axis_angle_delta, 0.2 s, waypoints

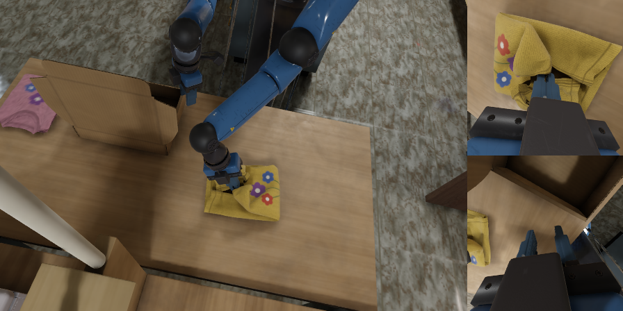R 361 -157 153, 0 0 -100, -69 -73 0, 33. L 537 59 49, -1 43 -90, 28 -87 -42, 4. Base. Camera 929 99 901, -49 -8 -87, -32 94 10

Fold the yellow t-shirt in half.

right position: 0.0 0.0 0.0
left position: 0.1 -0.3 0.1; rotation: -0.96 -0.28 0.00 3.6; gripper: 3.0
base: 0.0 0.0 0.0
